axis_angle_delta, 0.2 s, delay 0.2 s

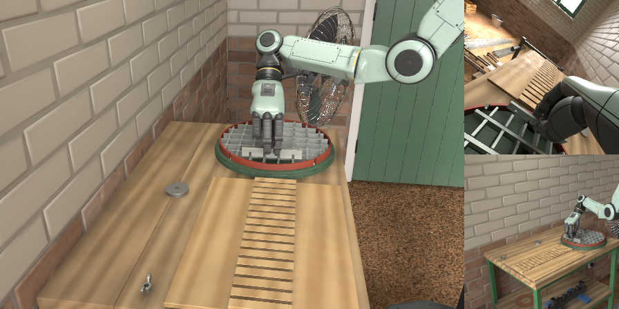R 523 -195 61, 2 8 -100, 31 95 9, 0, tips 19 47 148, 31 65 150, 8 66 150, -13 52 67. Base. Camera 776 733 514, -14 -88 -44, -99 16 -1

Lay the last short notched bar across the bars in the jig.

position: 0.1 0.0 -0.1; rotation: -0.98 0.07 0.17 0.1; thumb: 0.2 1.8 -0.7; index: -0.2 -0.9 -0.4; middle: -0.1 -1.0 -0.5; ring: 0.0 0.0 0.0
base: 0.0 0.0 0.0
